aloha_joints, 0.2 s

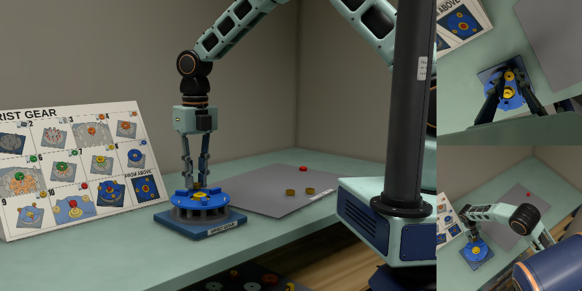R joints -46 38 6 92 -4 50 28, 370 416 91, -1 0 -100, 44 -90 0, 24. Torso joints 381. Base. Camera -691 492 386, 97 -12 -19, -12 -99 0
[-0.809, 0.664, 0.102, 1.605, -0.073, 0.879, 0.485, 0.18, 0.381, 0.000, 0.000, 0.000]

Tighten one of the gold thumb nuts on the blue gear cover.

[-0.818, 0.664, 0.088, 1.604, -0.062, 0.878, 0.538, 0.14, 0.381, 0.000, 0.000, 0.000]
